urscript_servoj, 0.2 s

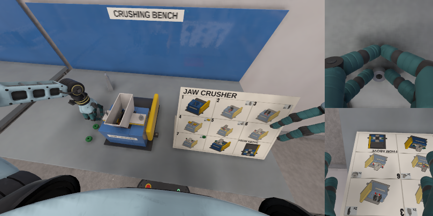R joints 90 100 -57 131 113 -114 -53, 284 -368 271, 0 0 -100, 0 100 0, 112, tips 19 -66 131, 19 66 131, -19 66 131, -19 -66 131. L joints -52 115 22 99 -78 57 18, 436 415 15, 0 0 -100, 100 -4 0, 0, tips 19 8 129, 19 -5 128, -19 -14 130, -19 15 130. Torso joints 633. Camera 126 7 545, 60 5 -79, 9 -100 0
servoj([1.5676, 1.7368, -0.9894, 2.2904, 1.9771, -1.9950, -0.9293]) # right
rq_move(0) # right
set_thumb([0.019, -0.066, 0.131]) # right
set_index([0.019, 0.066, 0.131]) # right
set_middle([-0.019, 0.066, 0.131]) # right
set_ring([-0.019, -0.066, 0.131]) # right
servoj([-0.9015, 1.9994, 0.3864, 1.7269, -1.3610, 0.9866, 0.3179]) # left
rq_move(255) # left
set_thumb([0.019, 0.008, 0.129]) # left
set_index([0.019, -0.005, 0.128]) # left
set_middle([-0.019, -0.014, 0.130]) # left
set_ring([-0.019, 0.015, 0.130]) # left
set_torso([0.633])

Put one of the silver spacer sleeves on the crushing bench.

rq_move(253) # left
set_thumb([0.019, 0.012, 0.130]) # left
set_index([0.019, -0.010, 0.129]) # left
set_middle([-0.019, -0.011, 0.128]) # left
set_ring([-0.019, 0.011, 0.128]) # left
